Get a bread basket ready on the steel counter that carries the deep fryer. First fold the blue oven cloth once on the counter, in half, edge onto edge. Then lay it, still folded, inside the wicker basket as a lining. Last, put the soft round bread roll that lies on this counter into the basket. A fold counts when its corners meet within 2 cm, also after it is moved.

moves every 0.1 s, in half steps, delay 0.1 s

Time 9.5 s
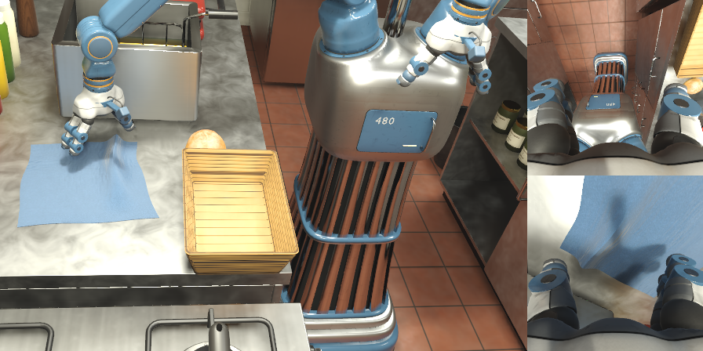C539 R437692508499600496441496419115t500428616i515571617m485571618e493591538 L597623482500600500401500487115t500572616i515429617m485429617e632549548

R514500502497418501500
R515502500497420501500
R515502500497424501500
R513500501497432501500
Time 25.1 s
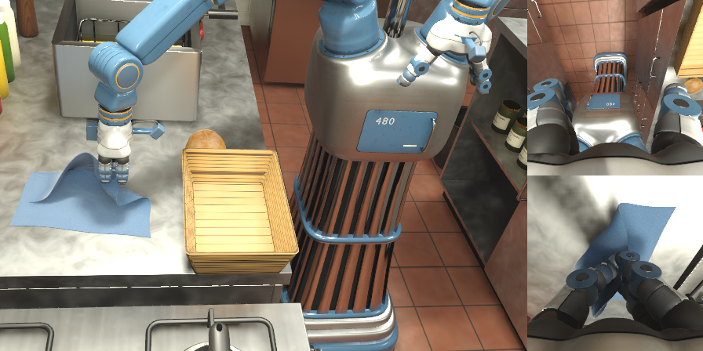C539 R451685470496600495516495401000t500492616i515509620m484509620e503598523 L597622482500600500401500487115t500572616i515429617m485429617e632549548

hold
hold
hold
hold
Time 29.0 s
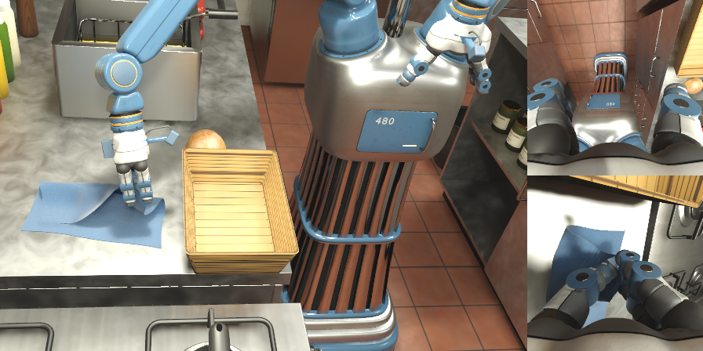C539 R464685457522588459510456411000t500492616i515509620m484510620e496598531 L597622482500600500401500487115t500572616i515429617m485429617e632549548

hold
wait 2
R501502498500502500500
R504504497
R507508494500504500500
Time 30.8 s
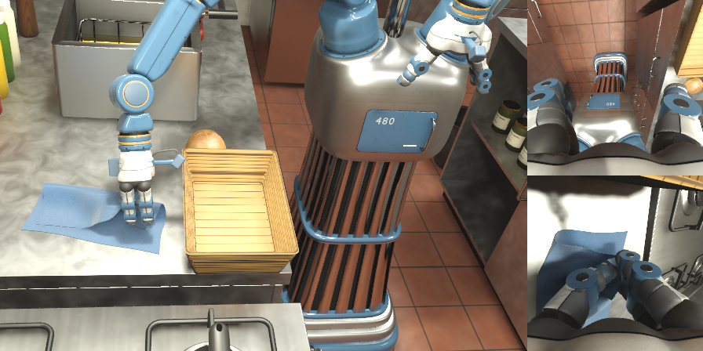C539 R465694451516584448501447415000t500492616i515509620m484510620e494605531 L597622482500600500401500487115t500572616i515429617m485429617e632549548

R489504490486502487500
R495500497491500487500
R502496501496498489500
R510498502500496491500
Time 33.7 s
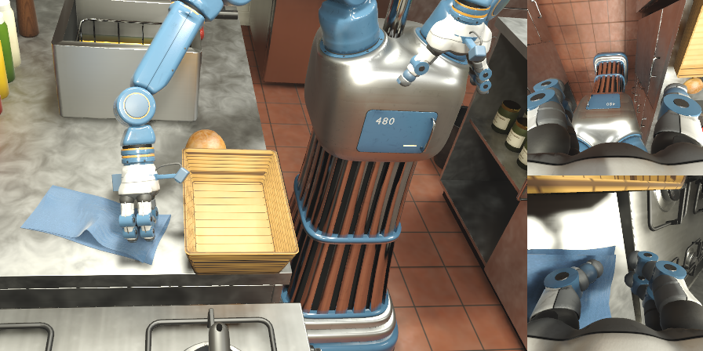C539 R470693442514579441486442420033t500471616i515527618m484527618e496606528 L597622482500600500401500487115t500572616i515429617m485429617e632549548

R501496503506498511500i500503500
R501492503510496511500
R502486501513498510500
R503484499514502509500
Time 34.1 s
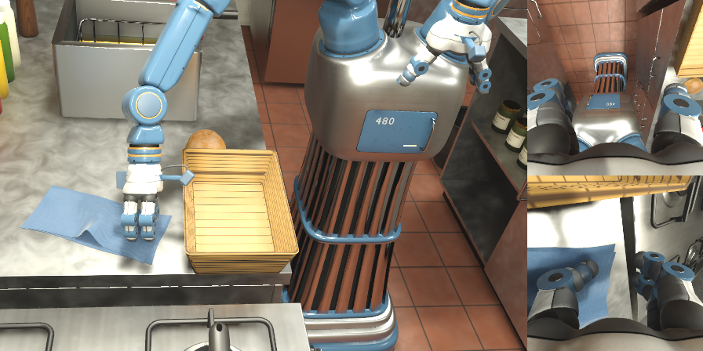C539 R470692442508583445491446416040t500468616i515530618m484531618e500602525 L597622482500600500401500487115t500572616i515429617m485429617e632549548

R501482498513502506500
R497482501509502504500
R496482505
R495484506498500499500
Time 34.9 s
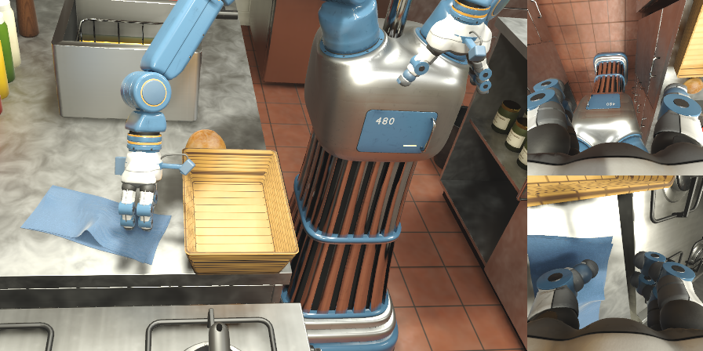C539 R469686443505587450491451413041t500468616i515531618m484531618e502597524 L597622482500600500401500487115t500572616i515429617m485429617e632549548

R500498500
R497496501t500498500i500502500m500502500
R491480505t500492500i500508500m500508500
R484466506500502500500t500487500i500513500m500513500
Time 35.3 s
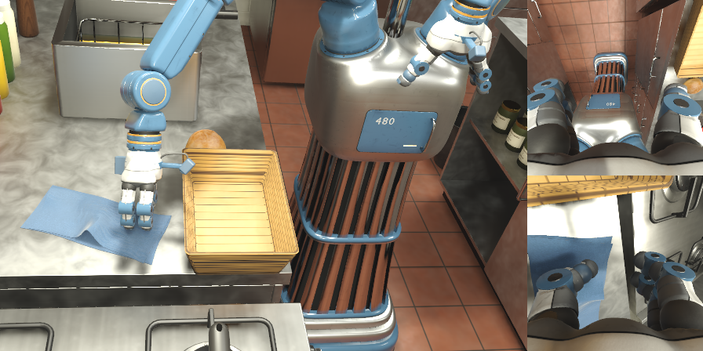C539 R468684443505587450491451413044t500466616i515532618m484533618e502596524 L597623482500600500401500487115t500572616i515429617m485429617e632549548

R482468505501516494500t500483500i500518500m500517500
R483478503502534486500t500481500i500520500m500519500
R488490501505548480500t500480499i500521499m500520499
R492496498506556478500t500480499i500521499m500521499
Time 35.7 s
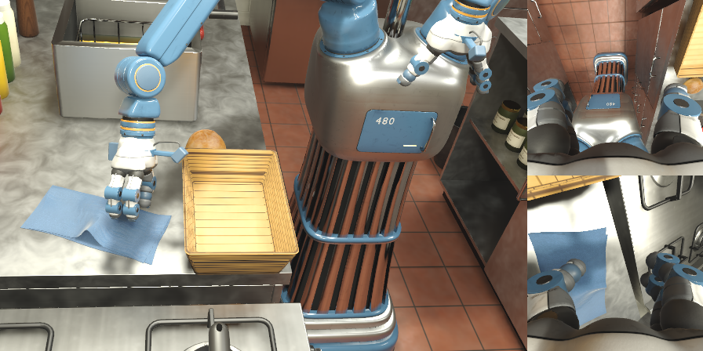C539 R464679443502587451467454417083t500446617i515552618m484551618e504593524 L597622482500600500401500487115t500572616i515429617m485429617e632549548

R494500499507560477500t500480498i500518499m500518499
R496500500507562477500i500514498m500514498
R494500499505560476500i500510498m500510498
R494502499505560476500t500496498
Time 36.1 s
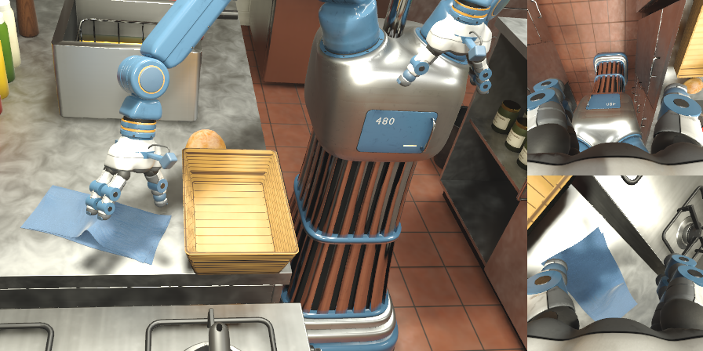C539 R463679443496589455426467441115t500427615i515571617m484570617e509593519 L597622482500600500401500487115t500572616i515429617m485429617e632549548

R493504501507560477500
R495502497506562478500
R495502497504562478500
R494504499505560476500
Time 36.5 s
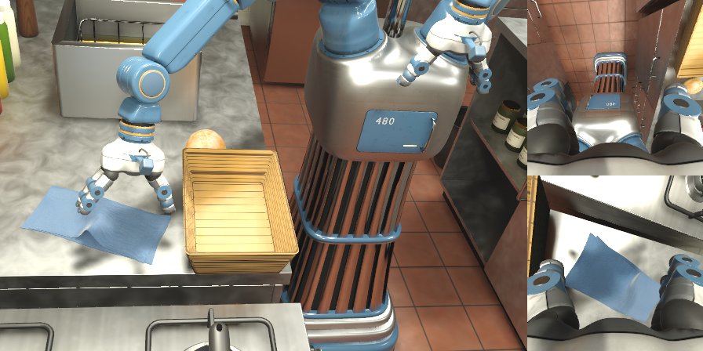C539 R462680443493592461403484480115t500426614i515574616m484573616e513596515 L597622482500600500401500487115t500572616i515429617m485429617e632549548

R495504502507558477500
R496506500506554478500
R496512498503540484500
R498520499502524490500
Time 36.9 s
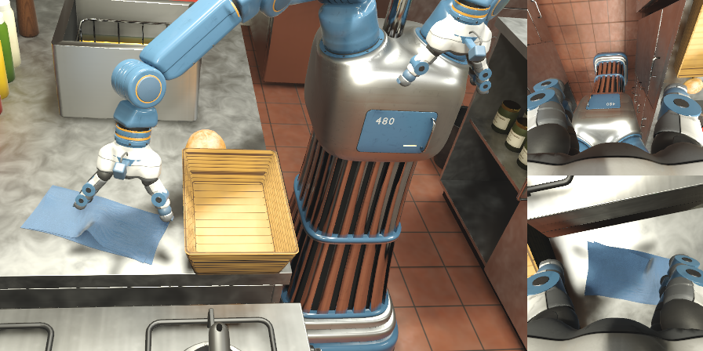C539 R461682442494594467402500518115t500426614i515574616m484573616e514603513 L597622482500600500401500487115t500572616i515429617m485429617e632549548

R503530499500512496500
R504536500
R504524500
hold
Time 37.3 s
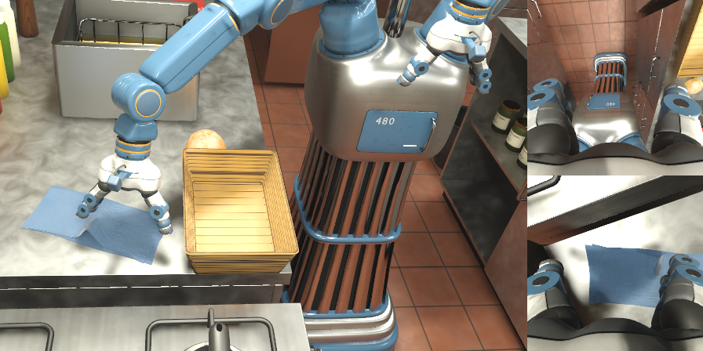C539 R461688442494594468403502523115t500426614i515574616m484573616e514607512 L597623482500600500401500487115t500572616i515429617m485429617e632549548

hold
hold
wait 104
R497508501
R496518500
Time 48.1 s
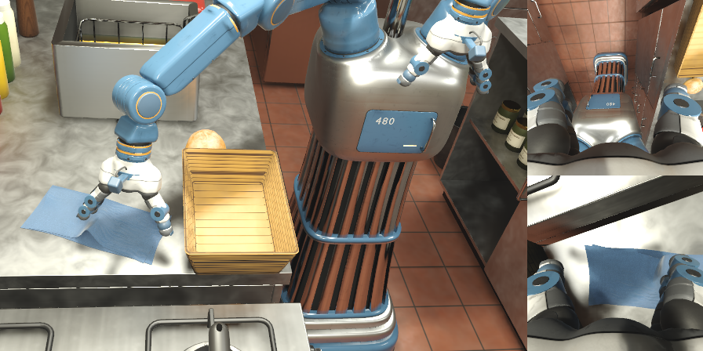C539 R461689442494594468403502523115t500426614i515574616m484573616e513608512 L597622482500600500401500487115t500572616i515429617m485429617e632549548

R497524501
R499524502
R500524500
R500524500
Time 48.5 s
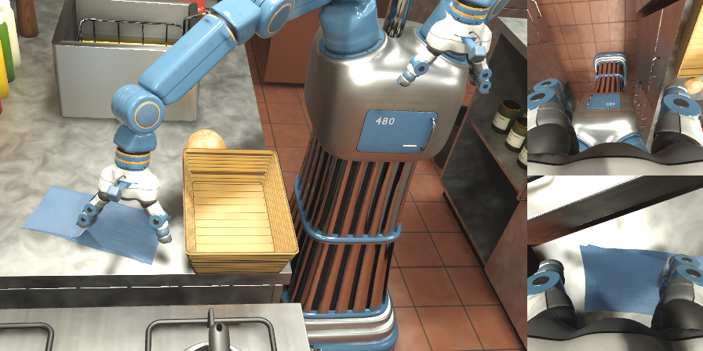C539 R461694442494594468403502523115t500426614i515574616m484573616e513612512 L597622482500600500401500487115t500572616i515429617m485429617e632549548

R499522502
R499520502
R500516500
R500512500
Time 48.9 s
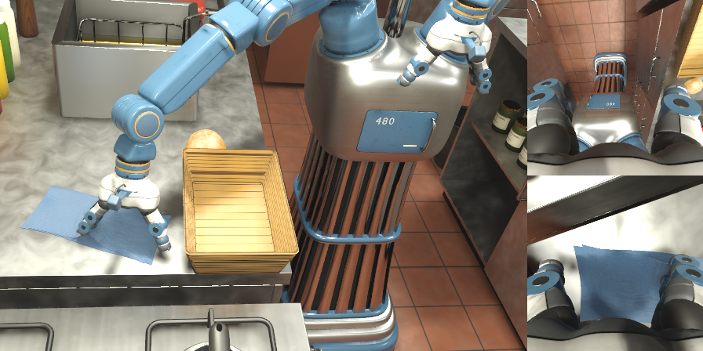C539 R461699442494594468403502523115t500426614i515574616m484573616e512616512 L597622482500600500401500487115t500572616i515429617m485429617e632549548

R500506500
hold
R500494500
R499484502
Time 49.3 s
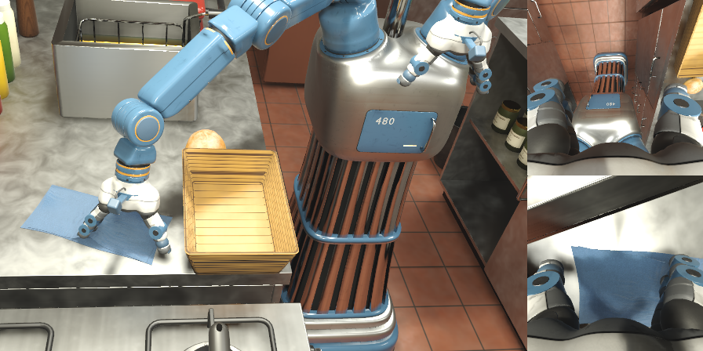C539 R461699442494594468403502523115t500426614i515574616m484573616e512617512 L597622482500600500401500487115t500572616i515429617m485429617e632549548

R496472503
R489464506t500501501i500499500m500499500
R471472520502496505500t500495497i500504497m500505497
R452486533503492508500t500494496i500506496m500506496
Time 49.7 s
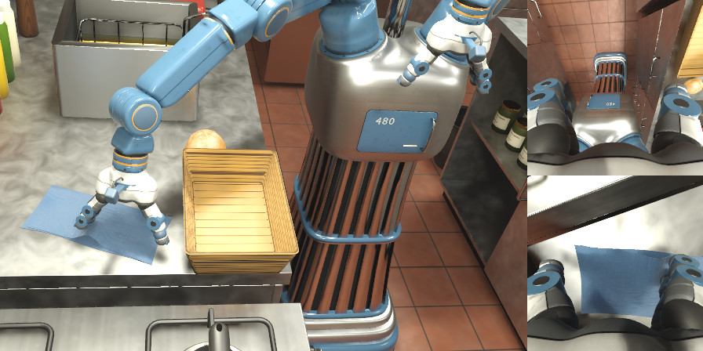C539 R458693444493594468402500522115t500425614i515573616m484573616e511612513 L597622482500600500401500487115t500572616i515429617m485429617e632549548

R452496533501494507500
R461500526502496505500
R480500515501496503500
hold
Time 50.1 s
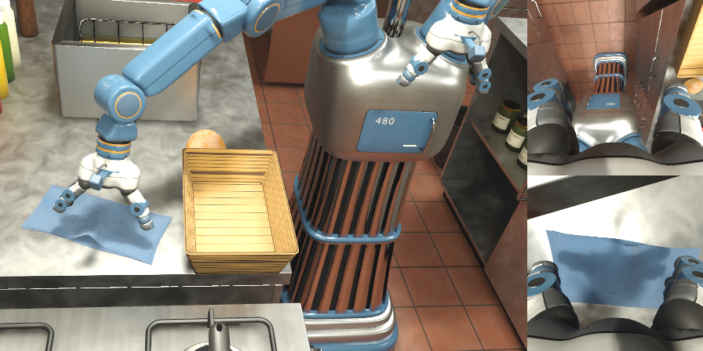C539 R450693450491595469402496518115t500420610i515579612m484579612e507613516 L597622482500600500401500487115t500572616i515429617m485429617e632549548

hold
R502500501
hold
hold
R499508502497500501500
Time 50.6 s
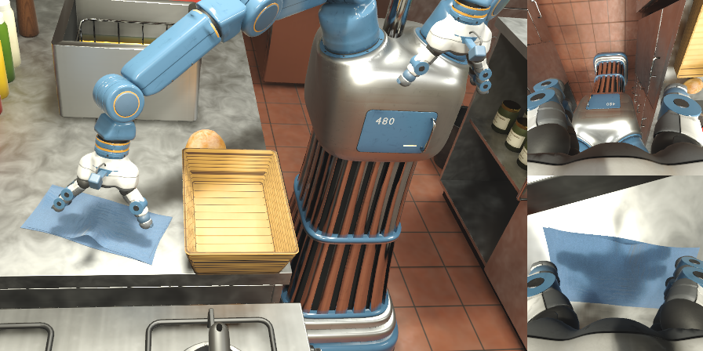C539 R450693450491595469402496518115t500420610i515579612m484579612e507613516 L597622482500600500401500487115t500572616i515429617m485429617e632549548

R500518504
R498526504497500501500
R499528502
R499524502
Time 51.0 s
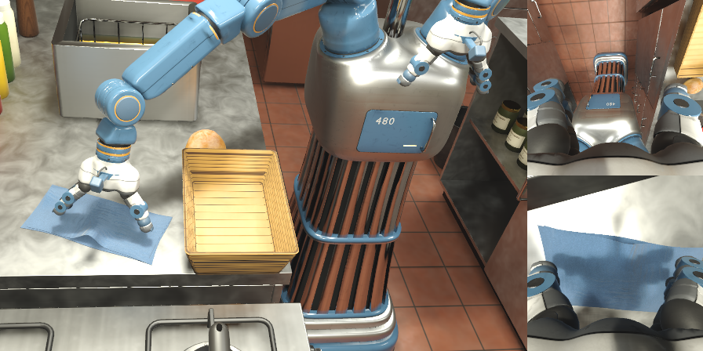C539 R450697450490594467402496518115t500420610i515579612m484579612e507615516 L597622482500600500401500487115t500572616i515429617m485429617e632549548

R499520502
R500514500
R502512501
R500508500
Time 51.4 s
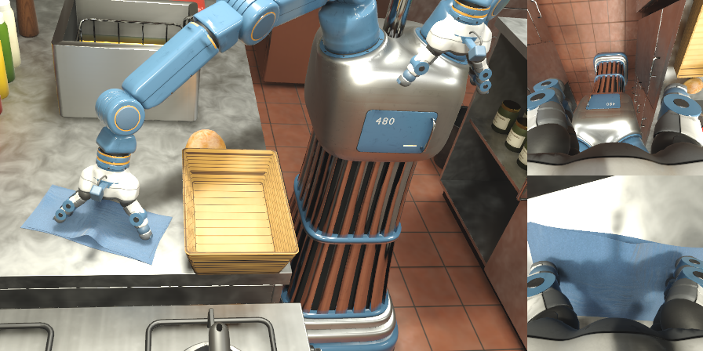C539 R450701450490594467402496518115t500420610i515579612m484579612e506618516 L597622482500600500401500487115t500572616i515429617m485429617e632549548

R500506500
hold
Rt500503503i500497502m500497502
R504500502m500498501
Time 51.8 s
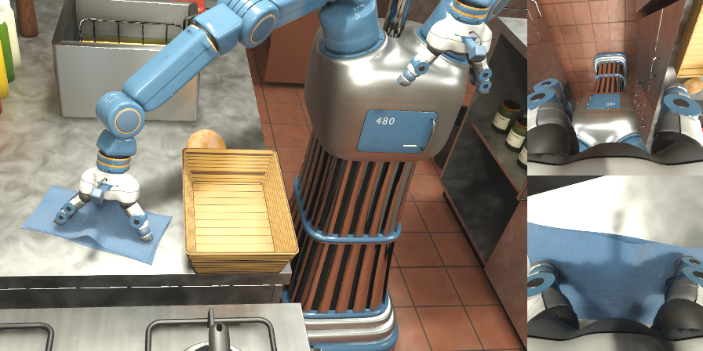C539 R450702450490594467402496518115t500419609i515579612m484579612e506619516 L597622482500600500401500487115t500572616i515429617m485429617e632549548

R508500502t500507505i500493504m500494504
R511498501t500512507i500490505m500490505
R509498500501500503500t500516508i500486506m500486507
R509500500t500516507i500487505m500486506
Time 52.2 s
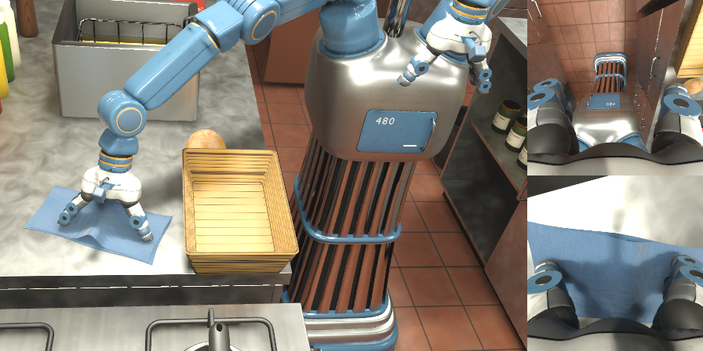C539 R451701450490594467402496518115t500425614i515572616m485574615e507616515 L597622482500600500401500487115t500572616i515429617m485429617e632549548

R506500501t500515506i500487504m500486505
R506504501t500514505i500490503m500488504e511496490
R506506501t500511503
Rt500509502i500495501
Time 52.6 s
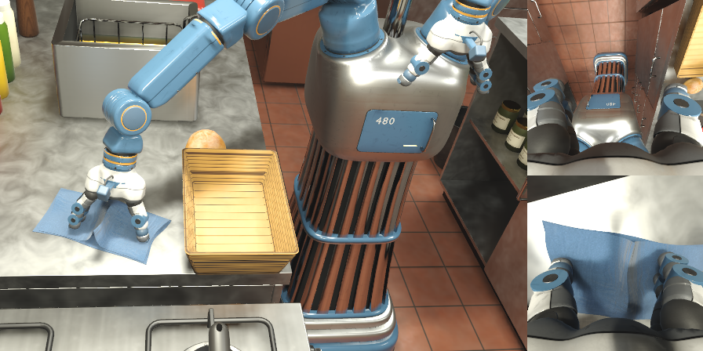C539 R453700450490594467402496518101t500437619i515559621m485563620e509613514 L597622482500600500401500487115t500572616i515429617m485429617e632549548

hold
Rt500506501m500496501
hold
Rm500496500
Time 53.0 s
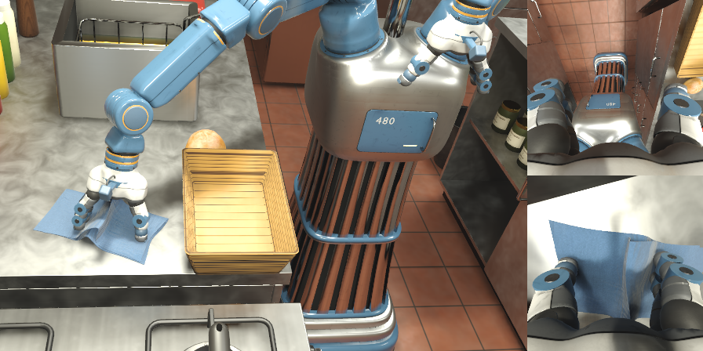C539 R453700450490594467402496518093t500442620i515556621m485559621e509613514 L597622482500600500401500487115t500572616i515429617m485429617e632549548

hold
hold
Rt500503500i500499499
Rt500502500i500500499m499500500
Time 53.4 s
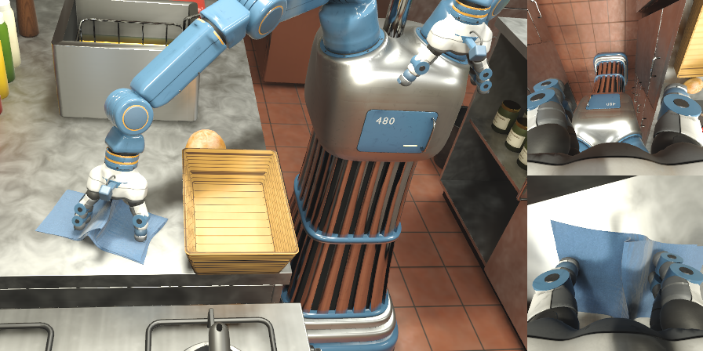C539 R453700450490594467402496518091t500443620i515555621m486557621e509613514 L597622482500600500401500487115t500572616i515429617m485429617e632549548

Ri500501499
R495508502t500500499i500503500m499501500
R487506505t500495499i500507499m499506499
R484504506t500488497i500512497m499511497
R494504504t500488497i500513497m499513497
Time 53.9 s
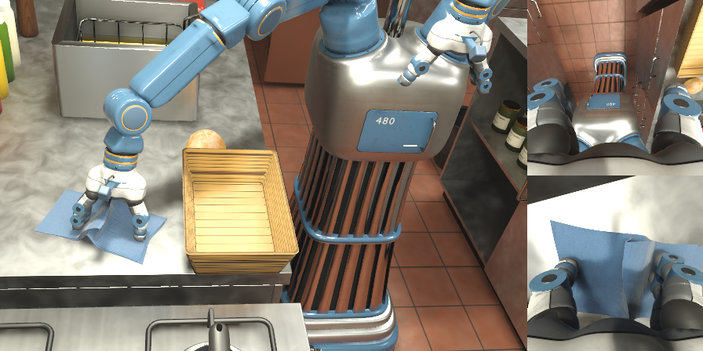C539 R452700450490594467402495518096t500440619i515559620m485559621e508615515 L597622482500600500401500487115t500572616i515429617m485429617e632549548

R502506501t500487495i500512497m500512496
R503506499t500490495i500508497
R498506499t500490494i500506497m500505497
R496506500t500491494i500505497m500505497
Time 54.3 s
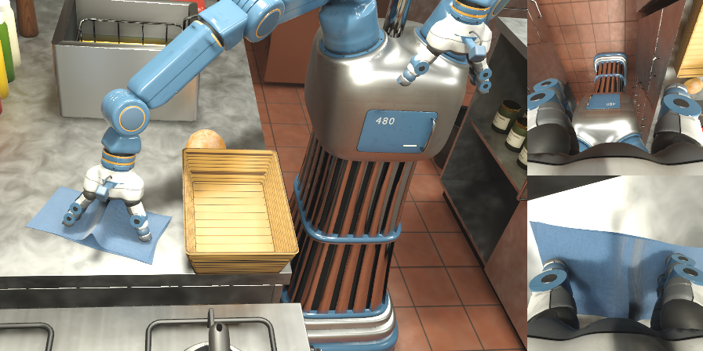C539 R451701450489594467402495518115t500426614i515571617m485572617e508616515 L597622482500600500401500487115t500572616i515429617m485429617e632549548

R493506501500500500500t500493495
R493506501t500492493i500506496m500507495
R494506499t500497497i500502498m500504497
R494506499t500494494i500507495m499509493
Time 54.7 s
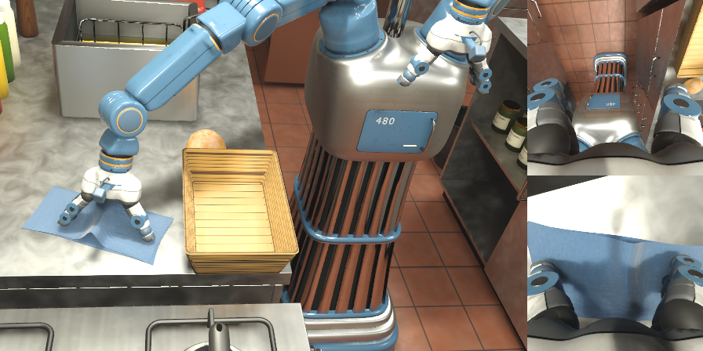C539 R450702450489594467402495518115t500417608i515576614m485577614e508619515 L597622482500600500401500487115t500572616i515429617m485429617e632549548

R494506499t500498499m499508494
R494506499t500495496i500509494m499511491
R496504500m499509492
Ri500504497m500504497
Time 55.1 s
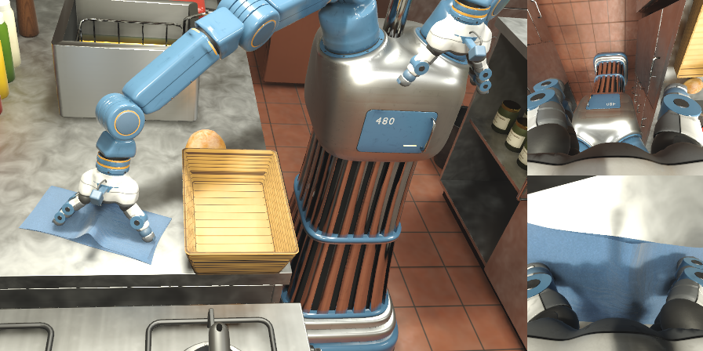C539 R449703450490594467402495518115t500413604i515583609m485586607e507622516 L597622482500600500401500487115t500572616i515429617m485429617e632549548

Rm500500501
R501500498500500500500
hold
Rt500501501
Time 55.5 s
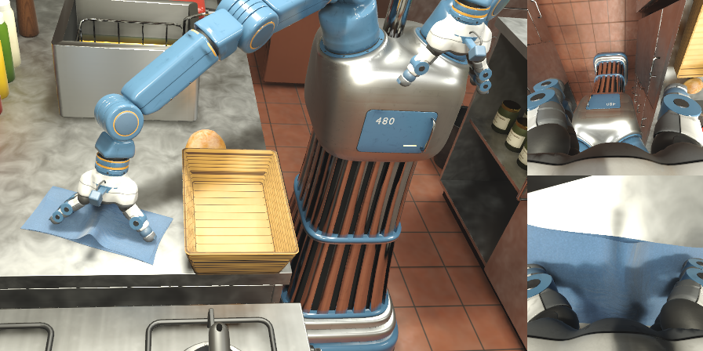C539 R449703450490594467402496518115t500411603i515586608m484587606e507622516 L597622482500600500401500487115t500572616i515429617m485429617e632549548

hold
R499502502t500499499i500503497m500501498
R500504500
R498506499t500496496i500505496m500505496
R498508499m500505495
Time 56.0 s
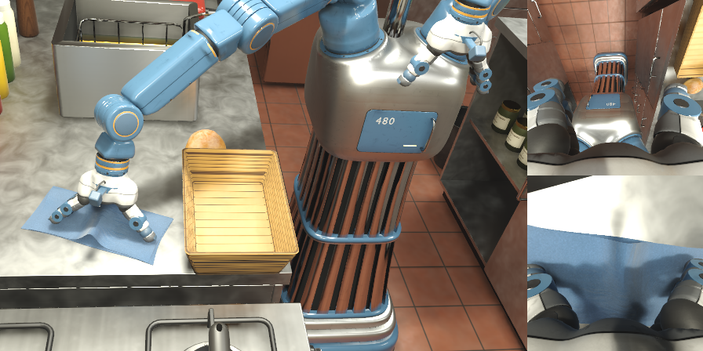C539 R449704450490594467402496518115t500410602i515588606m484588605e506623516 L597622482500600500401500487115t500572616i515429617m485429617e632549548

Rt500497497m500505496
R500504500t500498498i500501499
R501500498m500503497
R500492500m501500500
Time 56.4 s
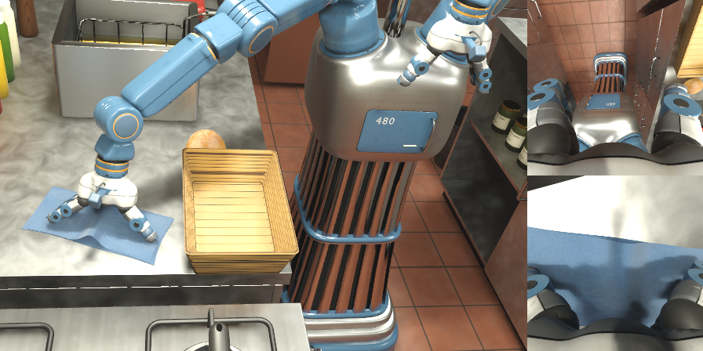C539 R449705449490594467402496518115t500407598i515591603m485592601e506624516 L597622482500600500401500487115t500572616i515429617m485429617e632549548

R500482500m500499501
R500472500t500501501
R500470500t500506506i500495504m500494506
R502472501t500511510i500490508m500489509
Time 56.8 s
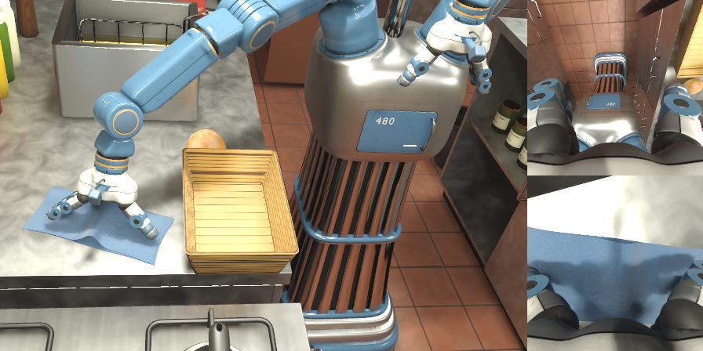C539 R449700449490594467402496518115t500408599i515591603m485592602e507619516 L597622482500600500401500487115t500572616i515429617m485429617e632549548

R504478502t500511509i500489508m500488509
R505484503t500510509m500491507
R507490503t500511508m500491506
R509492500t500512507i500495502m500488507
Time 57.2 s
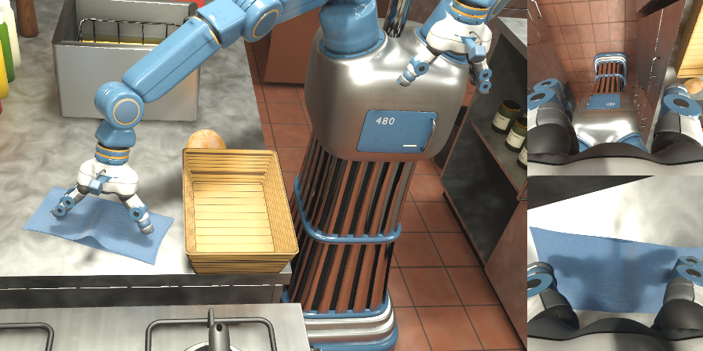C539 R450696450490594467402496518115t500419609i515578613m485581611e508614515 L597622482500600500401500487115t500572616i515429617m485429617e632549548

R511496501i500491504m500489506
R510498502t500504503i500492503m500495503
R510498502t500503502i500495501m500496502
R511498501i500499499m500497501
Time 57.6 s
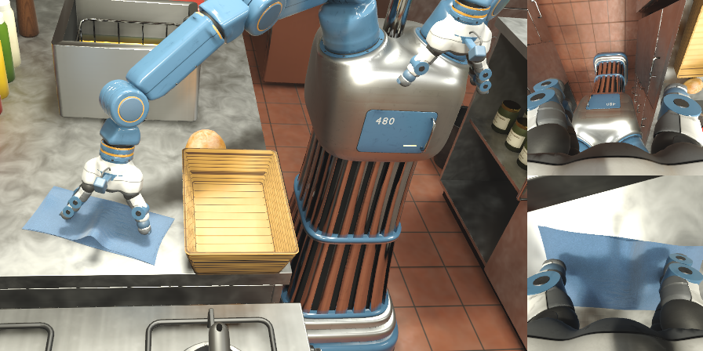C539 R452696450490594467402496518115t500428615i515568619m485572616e509610514 L597622482500600500401500487115t500572616i515429617m485429617e632549548

R509498500i500501498
R509500500t500501500i500502497
R506502501i500503497
R502500501499500502500
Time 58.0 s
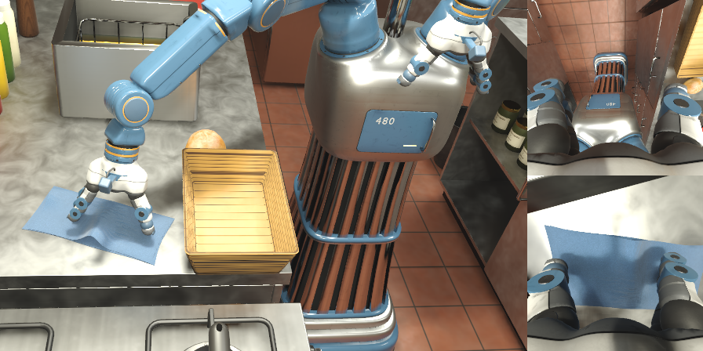C539 R454696450490594467402496518115t500430616i515566620m485569617e510609514 L597622482500600500401500487115t500572616i515429617m485429617e632549548

hold
hold
hold
R506504501501502503500t500501500i500499500m500499500
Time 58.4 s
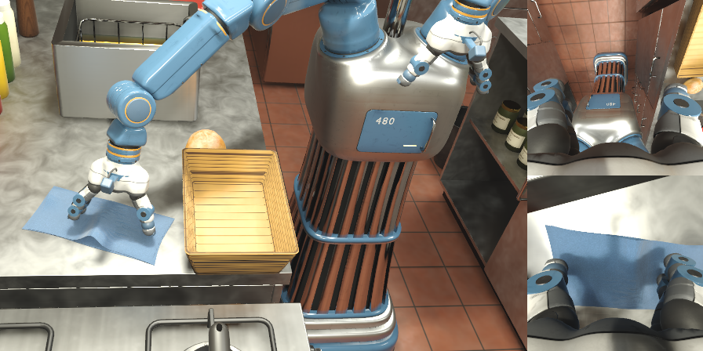C539 R454696450489594467402495518115t500430616i515568617m485569617e510608514 L597622482500600500401500487115t500572616i515429617m485429617e632549548

R512510499t500506503i500495502m500495502
R512512499501502503500t500504500i500496500m500496500
R509512500501500503500t500507503i500494502m500495502
R504510500t500515504i500488503m500488503
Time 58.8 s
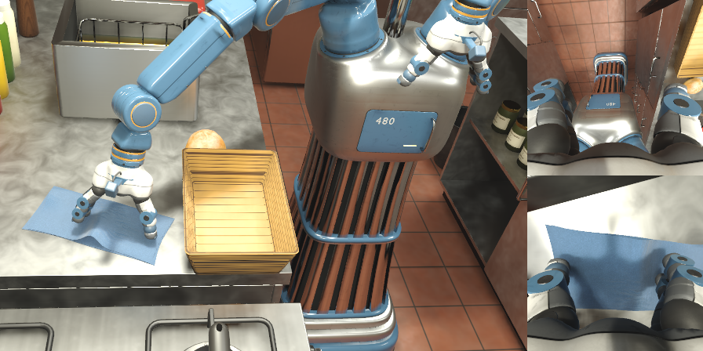C539 R456698450487594468402493519108t500434617i515565618m485565618e512608512 L597622482500600500401500487115t500572616i515429617m485429617e632549548

R502510501t500500499i500500499m500500499
R501510503t500504500i500496500m500497500
R500508500t500492496i500505497m500505497
R500506500t500498499i500501499m500501499
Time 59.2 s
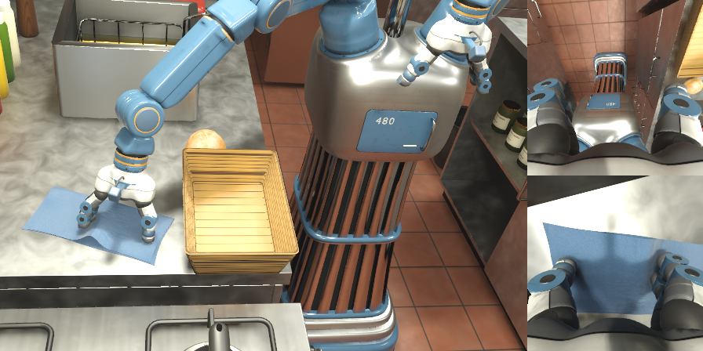C539 R456700449487594468402492519098t500440618i515560619m485561619e512609512 L597622482500600500401500487115t500572616i515429617m485429617e632549548

Rt500505501i500495501m500495501
Rt500497498i500503499m500502499
Ri500503499
Rt500495498
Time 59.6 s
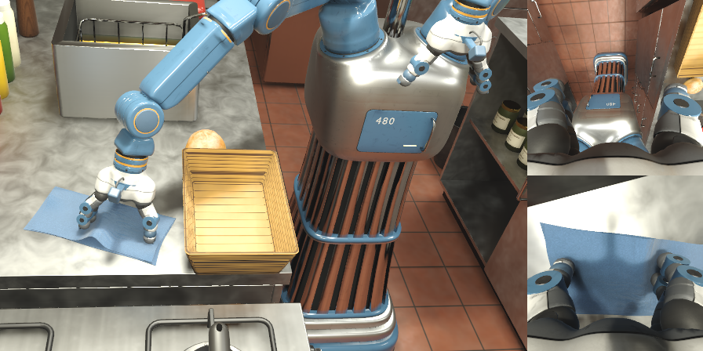C539 R456700449487594468402493519100t500438617i515560618m485561619e512610512 L597622482500600500401500487115t500572616i515429617m485429617e632549548

Rt500496498
Rt500497499
hold
hold
R500502500500500500500
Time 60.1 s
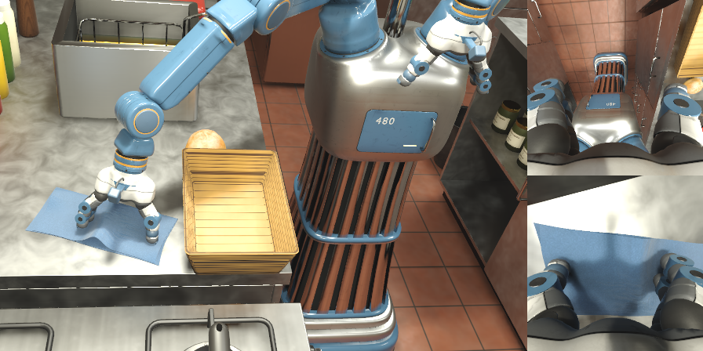C539 R456700449487594468402493519108t500433615i515563617m485564617e512610512 L597622482500600500401500487115t500572616i515429617m485429617e632549548

R500502500499500497500
R500502500t500501500
R500504500501498498500
R500502500t500501501
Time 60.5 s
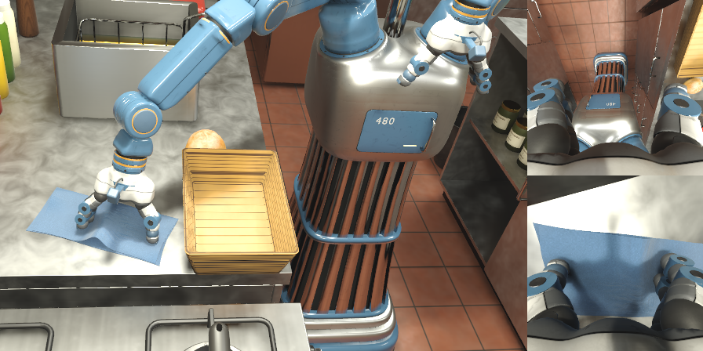C539 R456701449489594467402495518108t500433615i515564617m485564617e511611513 L597622482500600500401500487115t500572616i515429617m485429617e632549548

R500500500500500500500t500504501i500498500m500498500
R502500501t500507502i500496501m500496501
R504500500t500511503i500492502m500493502
R504500500t500516503i500489502m500489502
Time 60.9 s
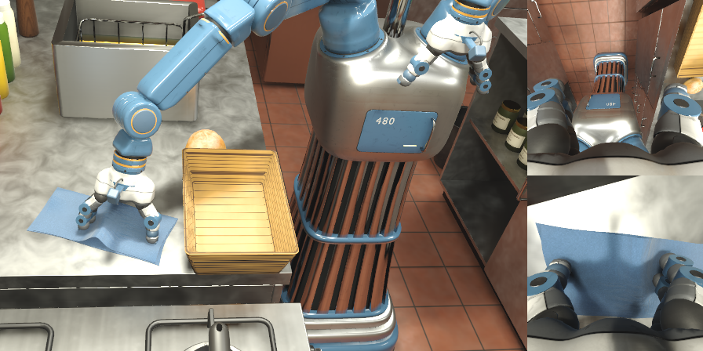C539 R457701449489594467402495518101t500437616i515561618m485561618e511610513 L597622482500600500401500487115t500572616i515429617m485429617e632549548

R504500500501500503500t500515502i500489502m500489502
R504502500t500512501m500491501
R504504500t500510500i500493500m500492500
Rt500508499i500494499m500493499
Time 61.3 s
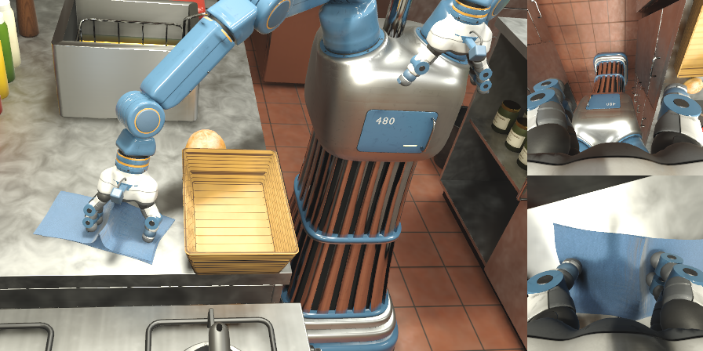C539 R458700449489594467402495518080t500449618i515551620m485552619e512609512 L597622482500600500401500487115t500572616i515429617m485429617e632549548

Rt500507499i500495499m500494499
Rt500504499i500497499m500496499
Rt500504499i500497499m500496499
Rt500503499i500497499m500496499
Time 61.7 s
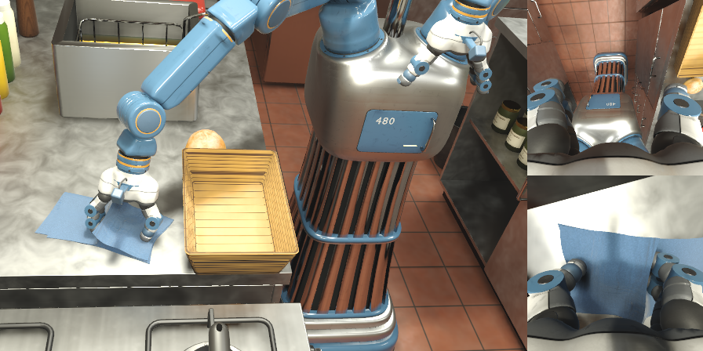C539 R458700449489594467402495518070t500453617i515546618m485547618e512609512 L597622482500600500401500487115t500572616i515429617m485429617e632549548

hold
Ri500498499m500497499
hold
hold
